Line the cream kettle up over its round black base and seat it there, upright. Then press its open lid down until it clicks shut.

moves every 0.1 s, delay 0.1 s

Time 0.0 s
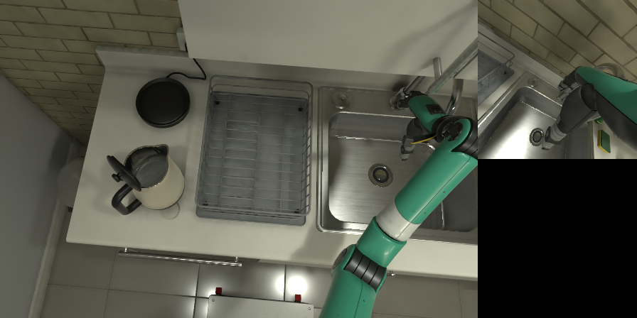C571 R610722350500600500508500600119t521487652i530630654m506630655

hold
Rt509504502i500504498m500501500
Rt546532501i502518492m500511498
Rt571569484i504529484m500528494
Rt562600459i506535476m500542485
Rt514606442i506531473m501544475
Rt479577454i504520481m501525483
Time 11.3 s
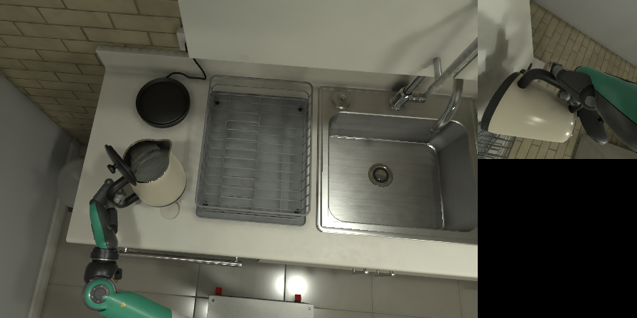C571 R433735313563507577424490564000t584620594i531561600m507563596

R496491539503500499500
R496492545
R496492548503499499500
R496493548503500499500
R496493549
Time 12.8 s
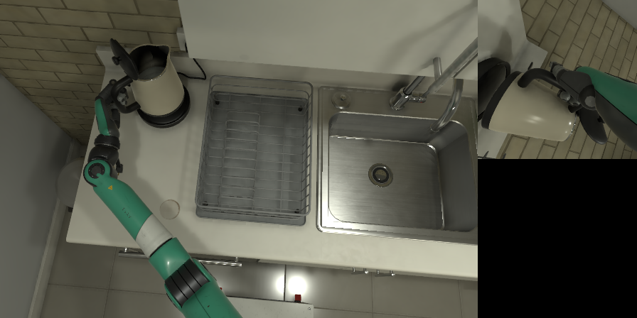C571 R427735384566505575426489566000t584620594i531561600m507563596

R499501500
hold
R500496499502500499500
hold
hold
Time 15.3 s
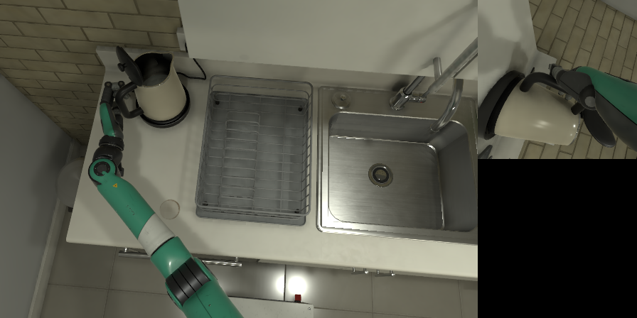C571 R427745384564518575425491566000t584617599i533591625m507594632

R479492500499500501500
R476489497498500502500t499501499
R477486491
R479483487
R484476487
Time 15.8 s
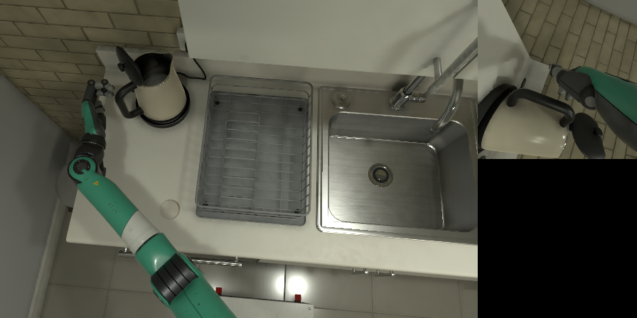C571 R415740382564521574425492566000t583618598i533591625m507594632

R490469488499500500500
R497461487498501499500
R504455488498502499500
R512455489497502498500
R519458490496502497500
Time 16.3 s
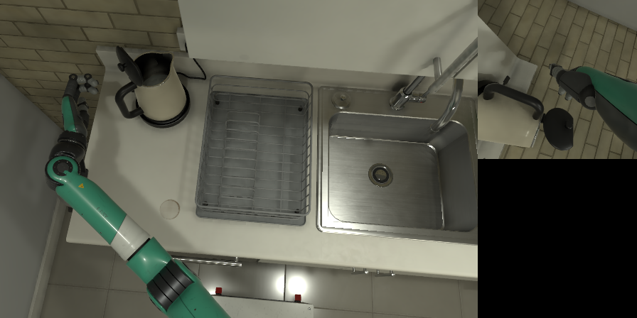C571 R413719375564522573426494567000t583618598i533591625m507594632

R526462493496502497500
R532464496496503497500
R538467500496503496500
R540471503496503496500
R540477508497503497500
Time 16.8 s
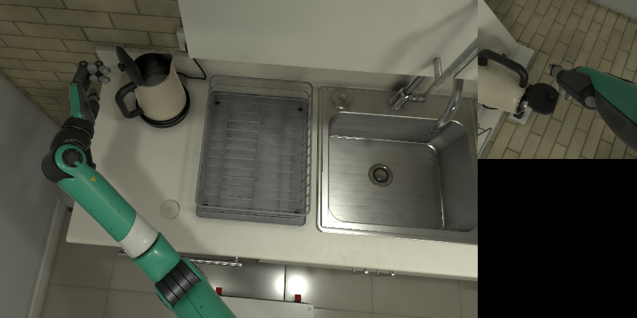C571 R429700372567524570427504568000t583618598i533591625m507594632

R537484511497502498500
R531491513498502499500
R522495512
R511498507
hold
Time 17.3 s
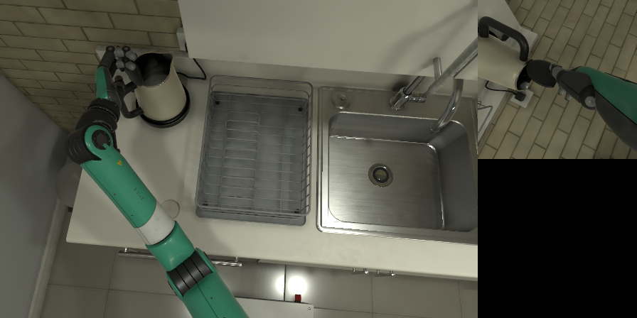C571 R446693377570525567429508570000t583618598i533591625m507594632

R500500500
hold
R501500501
R507500507500499500500
R514500513
R517501516500499500500
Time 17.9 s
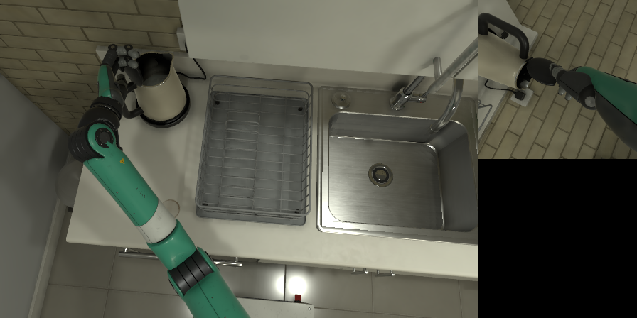C571 R447693379569525568429508570000t583618598i533591625m507594632

R517502516
R519503517
R522506518
R522511519
R521517518
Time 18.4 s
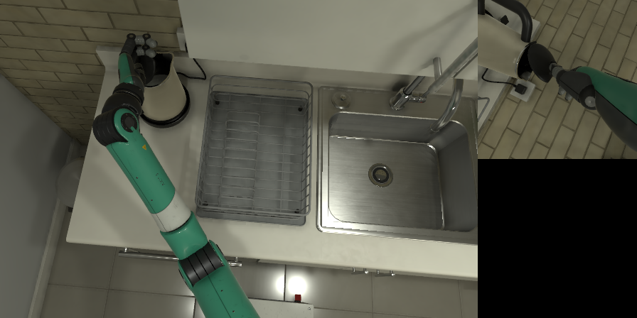C571 R457695388569525568428508569000t583618598i533591625m507594632

R517522515
R513525511
R509522508
R506517505
R503513503
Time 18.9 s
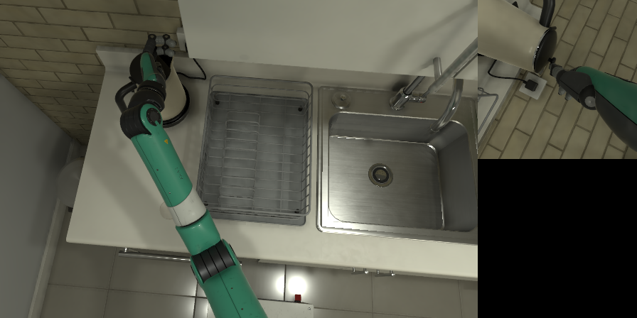C571 R466707396569525568429508569000t583618598i533591625m507594632

R501509501
R500505499
Rt502499500
Rt504498500
Rt505497500
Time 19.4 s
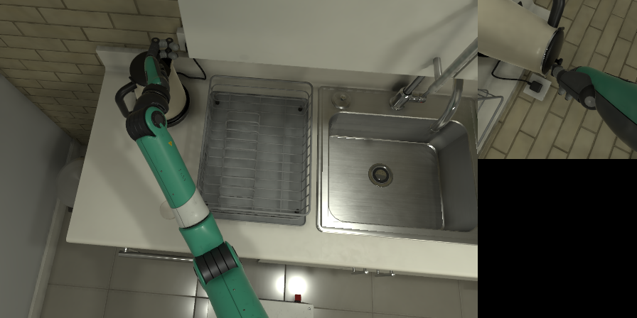C571 R467711396569525568428508569000t580619598i533591625m507594632

Rt506497500
Rt507497500
R499499499t506497500i500509504m500511505
R497489498t507497500
R494477495t507497500
R486466487t502499500i500503501
R478465479t497501500m500501500
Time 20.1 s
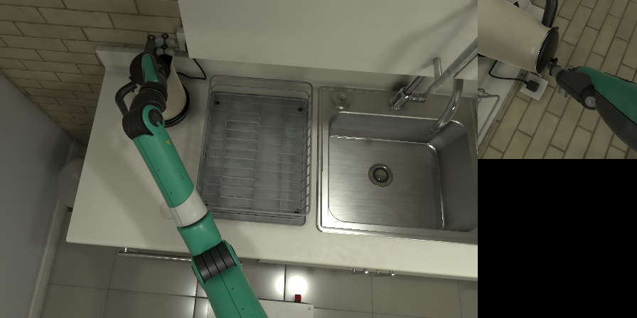C571 R465705395569525568428508569000t587616598i533599629m507604637

R471469474t496502500
R468476473
R465483473
R463487472
R463492471
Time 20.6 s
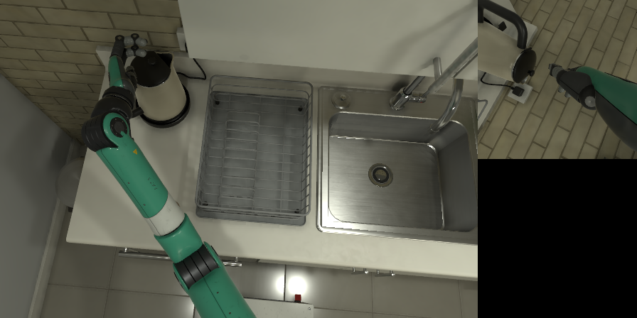C571 R450691382568525569428508569000t584618598i533601630m507605637

R463495470
R469497475
R477498482
R488499491
hold
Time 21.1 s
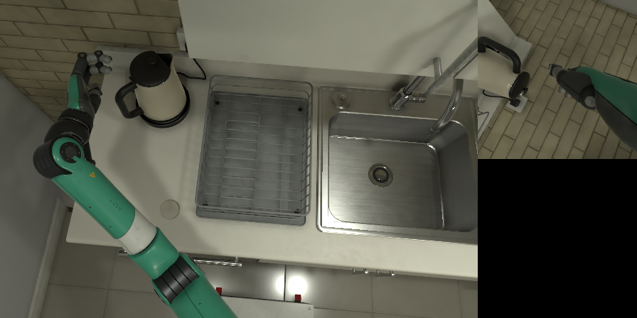C571 R432688368569525568428508569000t583618598i533601630m507605637

R500500500
hold
hold
hold
hold
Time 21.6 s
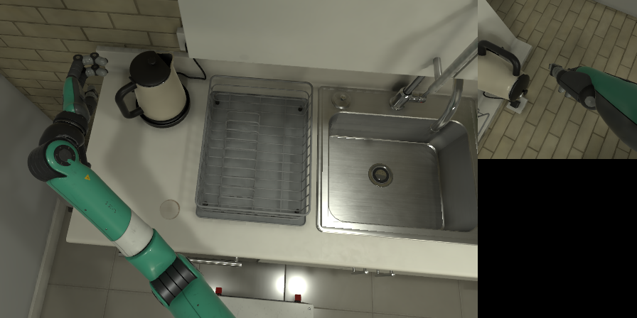C571 R431688367569525568428508569000t583618598i533601630m507605637

hold
hold
hold
hold
hold
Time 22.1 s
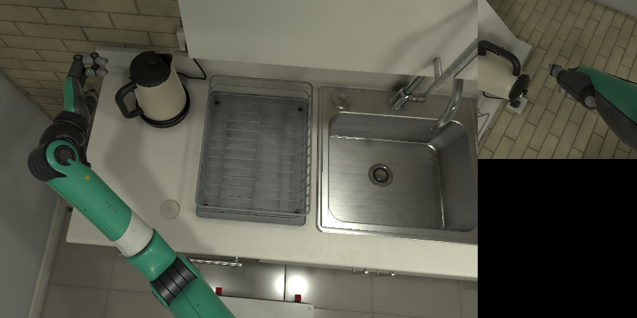C571 R431688367569525568428508569000t583618598i533601630m507605637

done
